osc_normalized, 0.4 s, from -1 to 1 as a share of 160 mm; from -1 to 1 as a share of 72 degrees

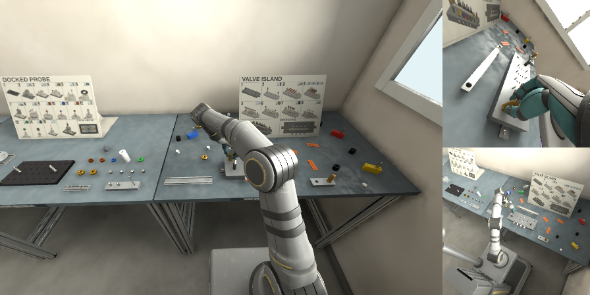R 482 103 61, 1 0 -100, -28 -96 -1, 10, tips 14 27 105, 17 50 105, 3 48 106. Base. Camera 21 156 551, 72 -2 -69, -3 -100 0

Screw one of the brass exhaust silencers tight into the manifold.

[0.000, 0.000, 0.000, 0.000, 0.000, 0.000, 0.59, -0.021, -0.094, 0.020, 0.002, 0.060, 0.011, -0.005, 0.048, 0.011, 0.000, 0.000, 0.000]
